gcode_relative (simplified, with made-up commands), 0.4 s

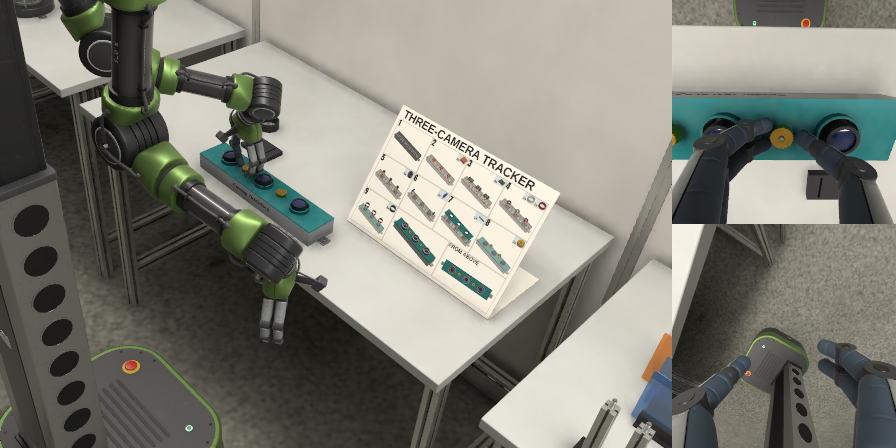R 165 -437 102, 0 0 -100, -80 -60 0, 73, tips 0 -46 145, 12 44 147, -12 45 146. L 468 21 61, 0 0 -100, 8 100 0, 25, tips 0 21 145, 12 -20 146, -12 -21 146. Base. Camera -489 -1139 1123, 58 51 -63, 71 -70 8

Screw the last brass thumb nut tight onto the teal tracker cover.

T1 G91 G1 X0.0 Y0.0 Z0.0 A0.0 B0.0 C0.0 S72.7
T2 G91 G1 X0.7 Y0.2 Z-0.1 A0.0 B0.1 C-15.7 S16.6
T2 M100 (thumb) 0.0 -1.5 0.0
T2 M100 (index) 0.0 4.0 0.0
T2 M100 (middle) 0.0 -2.1 0.1
